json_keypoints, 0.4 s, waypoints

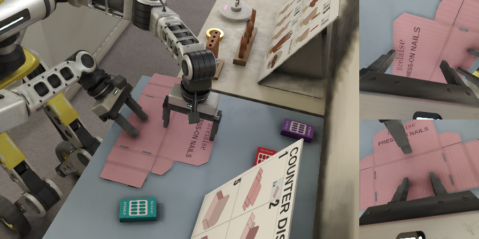R 460 61 17, 64 21 -74, 30 -95 0, 50. L 583 114 34, -6 -1 -100, -95 -32 6, 110. Base. Camera 922 -432 753, -38 57 -73, 81 58 3
{"right": {"points": [382.7, 35.8, 105.7, 449.3, 93.9, 17.2, 470.5, 27.2, 17.2]}, "left": {"points": [589.5, 115.9, 153.4, 521.2, 93.3, 37.4, 644.0, 135.1, 29.8]}, "base": [0.0, 0.0, 0.000]}

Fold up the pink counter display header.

{"right": {"points": [379.4, 31.5, 100.1, 445.5, 88.6, 10.7, 466.4, 21.8, 10.9]}, "left": {"points": [590.6, 116.1, 152.2, 522.0, 93.5, 36.4, 644.8, 135.2, 28.4]}, "base": [0.1, 0.1, 0.000]}
